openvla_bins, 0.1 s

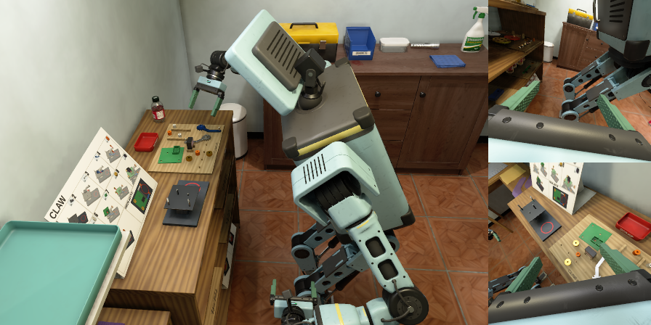R -164 -209 1506, -37 93 2, -79 -33 51, 110. L 158 392 1228, 12 -40 91, 99 2 -12, 110. Base. Camera 1839, -4 -77 -63

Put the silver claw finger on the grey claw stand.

124 129 130 127 128 128 255 128 128 128 128 128 128 255 128 128 128
